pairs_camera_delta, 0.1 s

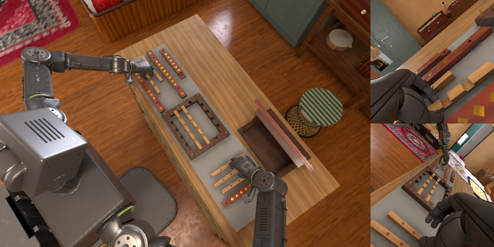R 195 178 884, 0 36 93, -53 -79 30, 22, tips 13 22 105, 19 56 106, 5 56 105, -8 34 56, -18 33 50. L -184 -238 1181, 17 34 93, -83 56 -5, 10, tips 12 -26 105, 18 -48 104, 3 -49 102, -8 -34 56, -18 -33 50. Base. Camera 1041, -1 -36 -93

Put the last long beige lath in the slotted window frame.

R: position x=+0 y=+0 z=+0 thumb thumb_x=+0 thumb_y=+0 thumb_z=+0 middle middle_x=-1 middle_y=+0 middle_z=+0 ring ring_x=+0 ring_y=+0 ring_z=+0 little little_x=+0 little_y=+0 little_z=+1 | L: position x=+0 y=-2 z=-5 rotation rx=+0.0 ry=-0.7 rz=+0.3 grip=-10 thumb thumb_x=+0 thumb_y=-4 thumb_z=-1 index index_x=+0 index_y=+3 index_z=-1 middle middle_x=+0 middle_y=+3 middle_z=-1 ring ring_x=+0 ring_y=+0 ring_z=+0 little little_x=+0 little_y=-1 little_z=+0 | base forward=+0 left=+0 turn_left=+0.0
